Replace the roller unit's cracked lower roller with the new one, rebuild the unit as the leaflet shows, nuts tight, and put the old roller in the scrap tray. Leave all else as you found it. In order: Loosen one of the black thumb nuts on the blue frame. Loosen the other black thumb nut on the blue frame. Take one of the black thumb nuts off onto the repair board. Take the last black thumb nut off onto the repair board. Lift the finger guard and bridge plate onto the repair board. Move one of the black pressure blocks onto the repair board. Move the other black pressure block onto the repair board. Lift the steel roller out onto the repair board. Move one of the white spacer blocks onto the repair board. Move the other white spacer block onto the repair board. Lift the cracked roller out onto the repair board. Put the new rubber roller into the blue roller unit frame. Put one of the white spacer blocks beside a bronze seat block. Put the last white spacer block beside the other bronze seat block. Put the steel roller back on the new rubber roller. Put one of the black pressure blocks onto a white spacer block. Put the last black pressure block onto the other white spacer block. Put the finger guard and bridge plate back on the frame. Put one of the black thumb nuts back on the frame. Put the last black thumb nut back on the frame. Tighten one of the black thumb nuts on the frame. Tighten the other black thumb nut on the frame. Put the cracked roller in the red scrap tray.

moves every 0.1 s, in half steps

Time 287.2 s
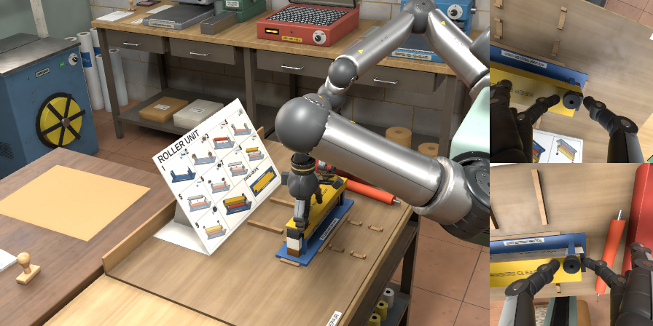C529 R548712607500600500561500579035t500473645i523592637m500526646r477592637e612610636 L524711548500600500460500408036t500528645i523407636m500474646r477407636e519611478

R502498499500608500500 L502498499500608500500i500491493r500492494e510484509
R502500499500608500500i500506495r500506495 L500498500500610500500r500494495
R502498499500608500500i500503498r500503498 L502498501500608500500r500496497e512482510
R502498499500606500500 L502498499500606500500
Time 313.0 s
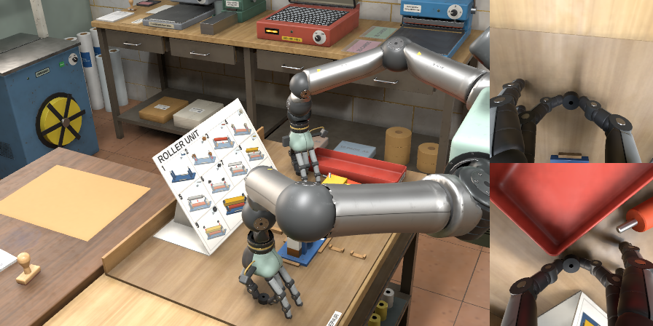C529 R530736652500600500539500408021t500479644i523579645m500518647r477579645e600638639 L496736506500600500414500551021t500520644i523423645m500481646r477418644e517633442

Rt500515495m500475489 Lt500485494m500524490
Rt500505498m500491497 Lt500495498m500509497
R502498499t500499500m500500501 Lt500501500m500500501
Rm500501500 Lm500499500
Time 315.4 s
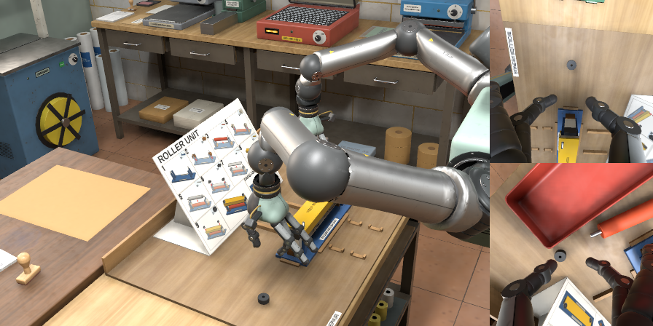C529 R538721647500600500549501413044t500468645i523602629m500530646r477602629e609628643 L502704516499600500414499551044t500532645i523397629m500470647r477397629e522616445

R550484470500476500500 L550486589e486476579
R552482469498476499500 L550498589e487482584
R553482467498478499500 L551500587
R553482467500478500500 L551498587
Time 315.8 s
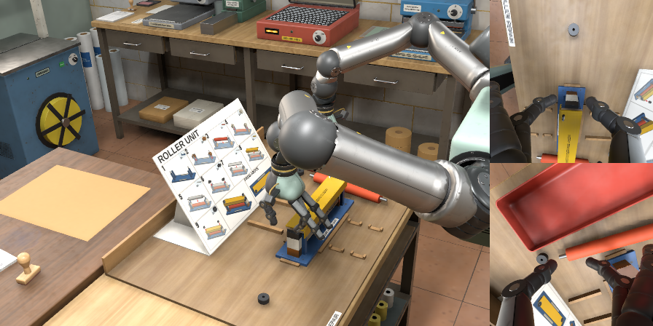C529 R549718640499600500563500423044t500468645i523602629m500530646r477602629e619624647 L513703536500600500414500551044t500532645i523397629m500470647r477397629e520611462

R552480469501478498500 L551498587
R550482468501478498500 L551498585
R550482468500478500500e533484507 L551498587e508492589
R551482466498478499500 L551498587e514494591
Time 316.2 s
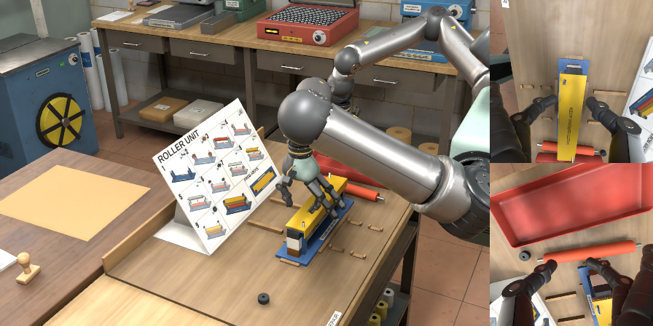C529 R558715634499600501574501433044t500468645i523602629m500530646r477602629e628621650 L522703552500600500414500551044t500532645i523397629m500470647r477397629e520609481

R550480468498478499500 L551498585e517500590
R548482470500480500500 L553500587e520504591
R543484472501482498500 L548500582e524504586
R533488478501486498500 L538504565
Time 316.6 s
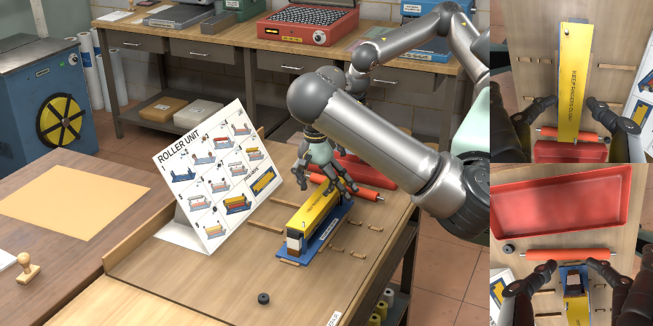C529 R569711628500600501584501446044t500468645i523602629m500530646r477602629e635618651 L535703573500600499414500551044t500532645i523397629m500470647r477397629e525609500

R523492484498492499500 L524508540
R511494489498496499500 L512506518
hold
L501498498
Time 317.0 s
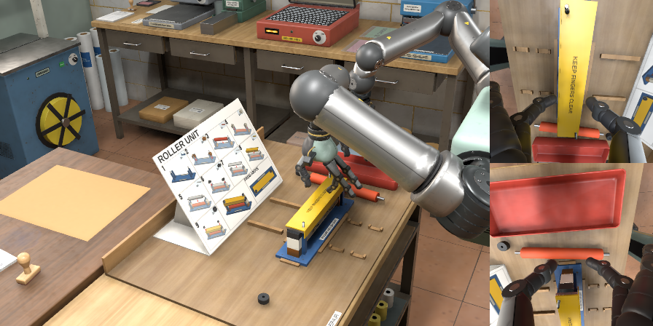C529 R571710626500600500586500448044t500468645i523602629m500530646r477602629e638618652 L537705577500600500414500551044t500532645i523397629m500470647r477397629e527610506

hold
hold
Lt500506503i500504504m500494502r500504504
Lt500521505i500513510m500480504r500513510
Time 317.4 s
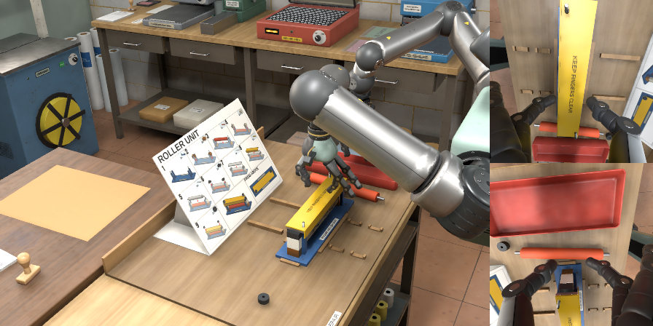C529 R571710626500600500586500448044t500468645i523602629m500530646r477602629e638618652 L537705577500600500414500551049t500534646i523399630m500467648r477398630e527610506

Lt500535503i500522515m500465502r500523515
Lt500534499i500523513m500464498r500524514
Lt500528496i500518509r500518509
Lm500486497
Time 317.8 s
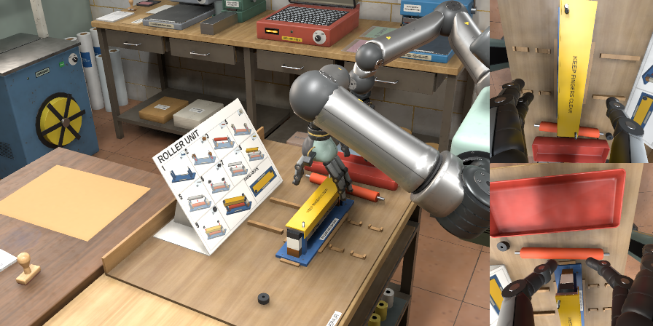C529 R571710626500600500586500448044t500468645i523602629m500530646r477602629e638618652 L537705577500600500414500551121t500569647i523423645m500430648r477423645e527610506

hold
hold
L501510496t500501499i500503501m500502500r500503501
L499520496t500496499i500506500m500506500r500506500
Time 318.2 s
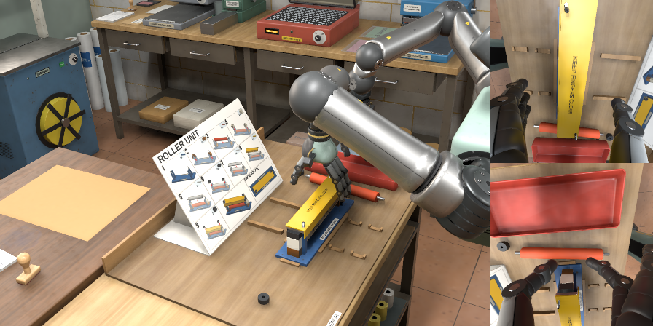C529 R571710626500600500586500448044t500468645i523602629m500530646r477602629e638618652 L537706577500600500414500551126t500574645i523427647m500427647r477427647e527611506

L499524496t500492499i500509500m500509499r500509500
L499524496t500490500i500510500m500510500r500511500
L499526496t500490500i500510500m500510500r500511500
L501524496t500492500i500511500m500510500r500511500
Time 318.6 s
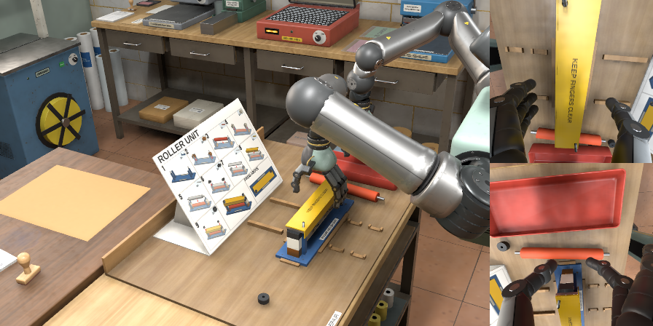C529 R571710626500600500586500448044t500468645i523602629m500530646r477602629e638618652 L536712577500600500414500551106t500563645i523439647m500439647r477440647e525614507

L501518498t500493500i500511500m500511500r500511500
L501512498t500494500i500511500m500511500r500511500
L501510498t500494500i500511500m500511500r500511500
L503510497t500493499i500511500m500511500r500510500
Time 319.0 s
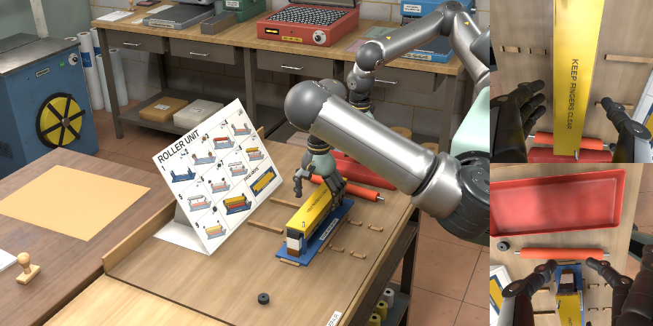C529 R571710626500600500586500448044t500468645i523602629m500530646r477602629e638618652 L536715577500600500414500551086t500557646i523452647m500452647r477453647e525616508

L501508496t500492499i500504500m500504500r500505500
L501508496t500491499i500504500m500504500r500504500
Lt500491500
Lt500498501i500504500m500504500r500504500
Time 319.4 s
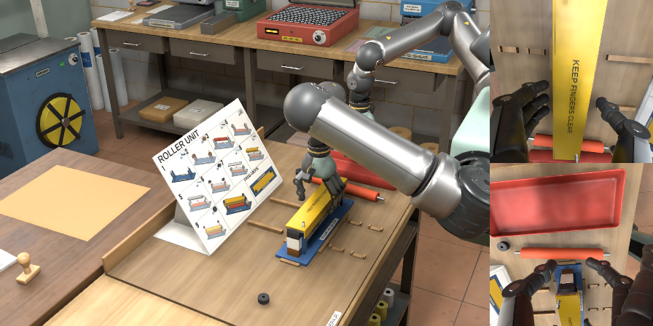C529 R571710626500600500586500448044t500468645i523602629m500530646r477602629e638618652 L536717577500600500414500551073t500548645i523457647m500457647r477458647e524617508

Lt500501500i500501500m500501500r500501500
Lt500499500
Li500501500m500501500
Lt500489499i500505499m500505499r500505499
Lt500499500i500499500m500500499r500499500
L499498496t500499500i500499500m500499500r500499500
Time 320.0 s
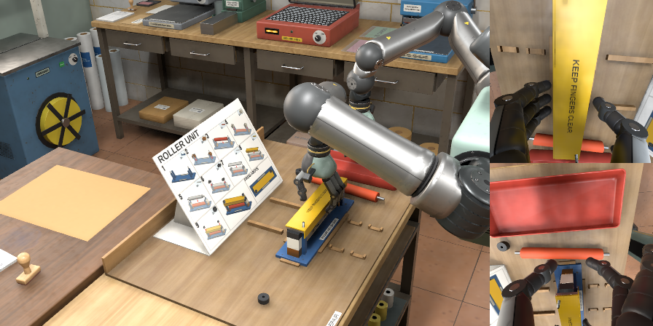C529 R571710626500600500586500448044t500468645i523602629m500530646r477602629e638618652 L536716577500600500414500551066t500544645i523460646m500460646r477460646e524617508

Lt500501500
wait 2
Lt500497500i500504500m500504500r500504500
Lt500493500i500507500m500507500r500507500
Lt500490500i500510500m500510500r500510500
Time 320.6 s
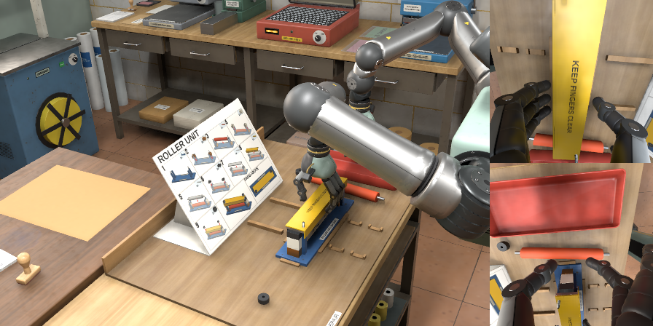C529 R571710626500600500586500448044t500468645i523602629m500530646r477602629e638618652 L536716577500600500414500551063t500542645i523461647m500461647r477461647e524617508

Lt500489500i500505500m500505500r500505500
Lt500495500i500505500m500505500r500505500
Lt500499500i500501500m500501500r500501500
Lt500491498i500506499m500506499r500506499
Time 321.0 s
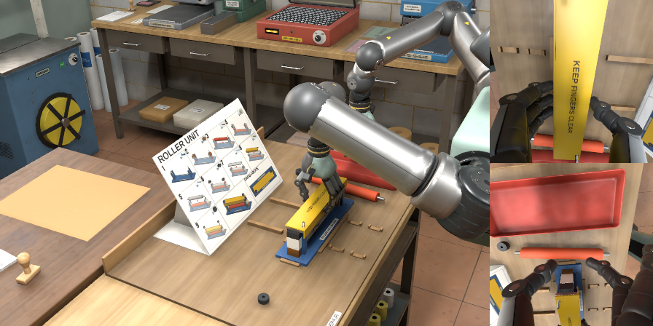C529 R571710626500600500586500448044t500468645i523602629m500530646r477602629e638618652 L536716577500600500414500551052t500536645i523466647m500466647r477466647e524617508

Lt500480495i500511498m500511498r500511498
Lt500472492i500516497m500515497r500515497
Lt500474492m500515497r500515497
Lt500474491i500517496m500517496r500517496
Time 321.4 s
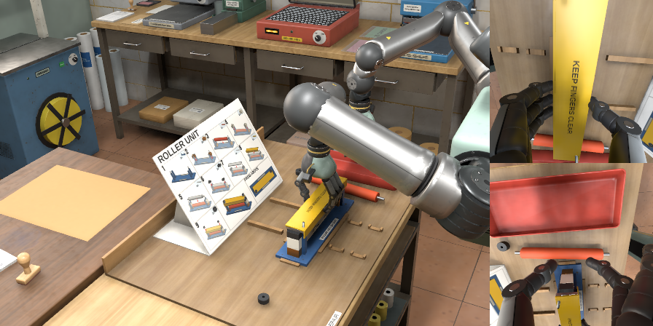C529 R571710626500600500586500448044t500468645i523602629m500530646r477602629e638618652 L536717577500600500414500551048t500533645i523467647m500467647r477467646e524617508

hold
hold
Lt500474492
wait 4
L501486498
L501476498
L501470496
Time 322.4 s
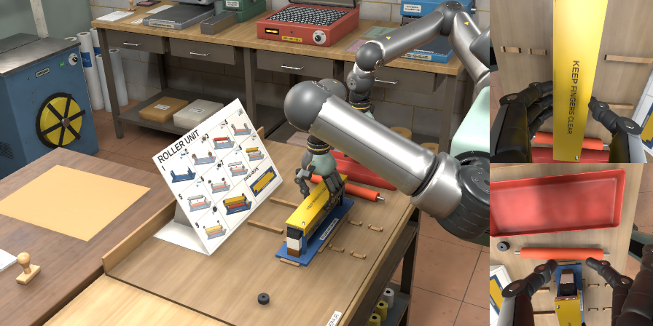C529 R571710626500600500586500448044t500468645i523602629m500530646r477602629e638618652 L536714577500600500414500551048t500533644i523467647m500467646r477467646e524616508

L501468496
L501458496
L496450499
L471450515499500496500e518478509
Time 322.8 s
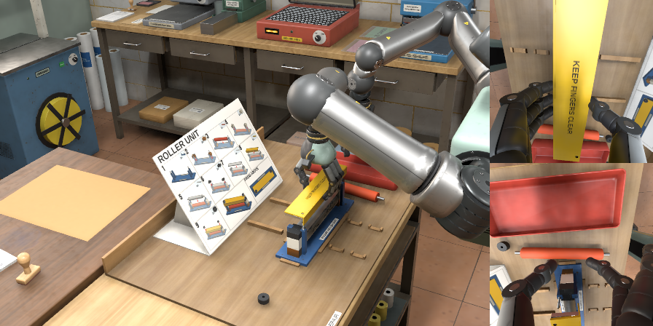C529 R571710626500600500586500448044t500468645i523602629m500530646r477602629e638618652 L535705577500600500414500551048t500533645i523467647m500467646r477467646e526612506

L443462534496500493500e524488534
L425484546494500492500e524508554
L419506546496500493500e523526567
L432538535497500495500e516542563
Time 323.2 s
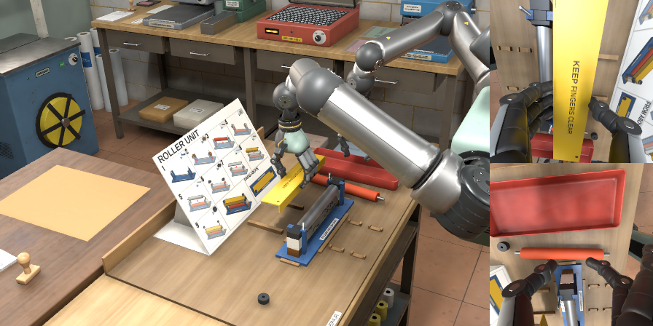C529 R571710627500600500586500448044t500468645i523602629m500530646r477602629e638618652 L519704587506600496414508551048t500533645i523467647m500467646r477467646e531613516

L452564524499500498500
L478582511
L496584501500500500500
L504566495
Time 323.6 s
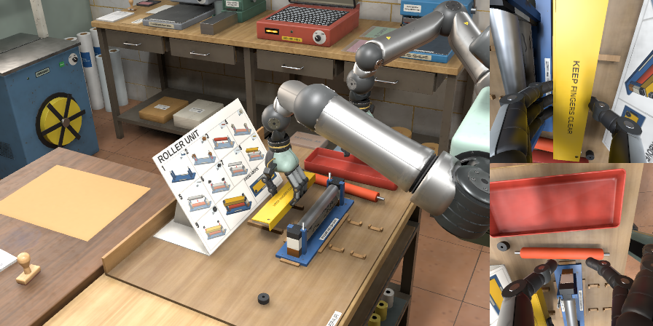C529 R571710626500600500586500448044t500468645i523602629m500530646r477602629e638618652 L515721590508600495415510551048t500533645i523467647m500467646r477467646e530624523

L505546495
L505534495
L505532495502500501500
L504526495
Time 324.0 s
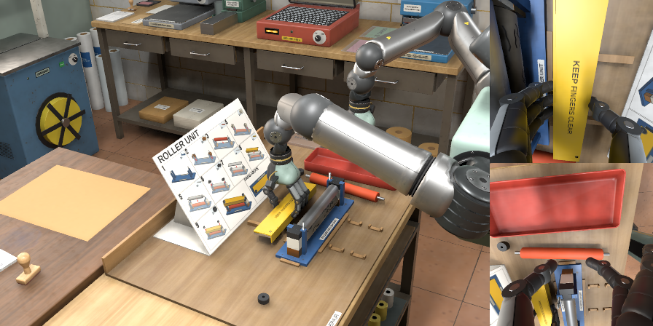C529 R571710626500600500586500448044t500468645i523602629m500530646r477602629e638618652 L516730589508600495415509551048t500533645i523467647m500467646r477467646e528630524

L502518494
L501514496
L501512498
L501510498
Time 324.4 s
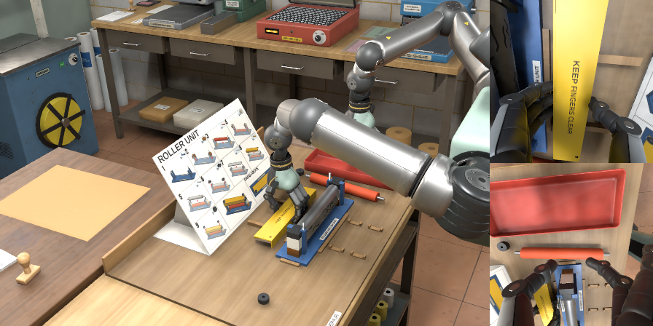C529 R571710626500600500586500448044t500468645i523602629m500530646r477602629e638618652 L515734589508600495414509551048t500533645i523467647m500467646r477467646e528632524

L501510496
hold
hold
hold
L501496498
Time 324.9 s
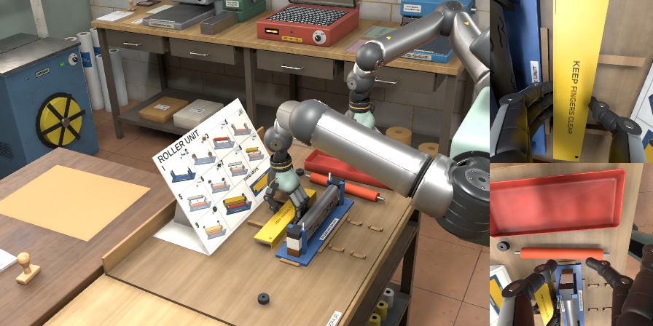C529 R571710626500600500586500448044t500468645i523602629m500530646r477602629e638618652 L515734589508600496414509551048t500533645i523467646m500467646r477467646e527633524

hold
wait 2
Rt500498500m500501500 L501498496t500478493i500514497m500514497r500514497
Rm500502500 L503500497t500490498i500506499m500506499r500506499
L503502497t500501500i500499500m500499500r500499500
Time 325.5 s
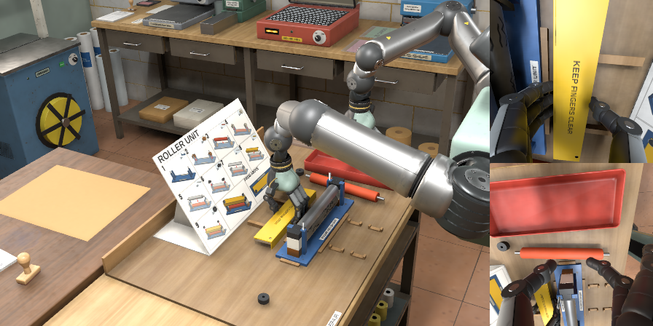C529 R571710626500600500586500448046t500467645i523602629m500531646r477602629e638618652 L515734590507600496414509551049t500534645i523467646m500467646r477467646e528633524

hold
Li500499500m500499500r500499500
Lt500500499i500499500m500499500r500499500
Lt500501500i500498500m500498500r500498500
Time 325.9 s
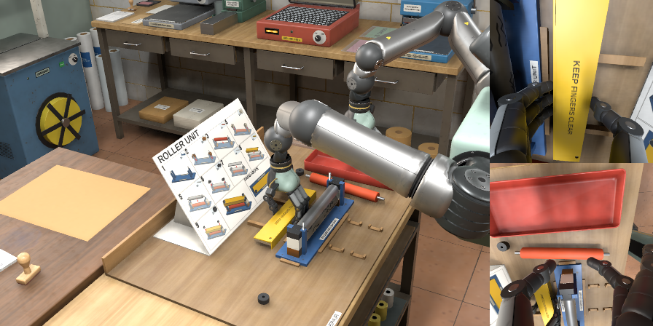C529 R571710626500600500586500448048t500467645i523602629m500532646r477602629e638618652 L516735590508600496414509551052t500536644i523465646m500465646r477465646e528633524

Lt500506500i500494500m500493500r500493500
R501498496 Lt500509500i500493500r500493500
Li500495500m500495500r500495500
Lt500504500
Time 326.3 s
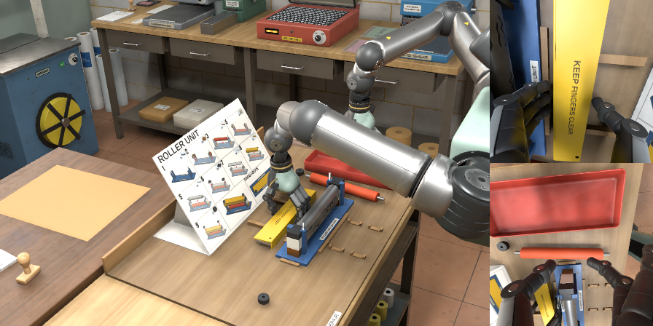C529 R571710626500600500586500448048t500467645i523602629m500532646r477602629e638618652 L516735590508600495414509551065t500542644i523460647m500460646r477459646e528634524

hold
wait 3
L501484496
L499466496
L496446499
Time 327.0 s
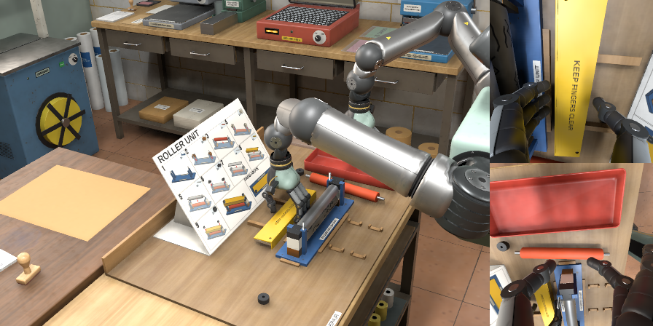C529 R571710626500600500586500448048t500467645i523602629m500532646r477602629e638618652 L515732589508600495414509551066t500543644i523459646m500459646r477459646e528632524

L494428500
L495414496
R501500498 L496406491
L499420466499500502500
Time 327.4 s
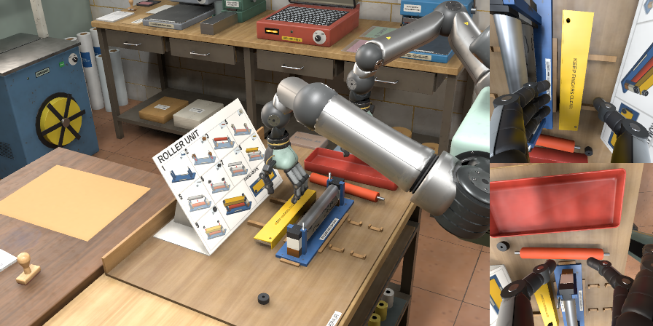C529 R571710626500600500586500448048t500467645i523602629m500532646r477602629e638618652 L514714589507600496414508551066t500543644i523459646m500459646r477459646e530622522

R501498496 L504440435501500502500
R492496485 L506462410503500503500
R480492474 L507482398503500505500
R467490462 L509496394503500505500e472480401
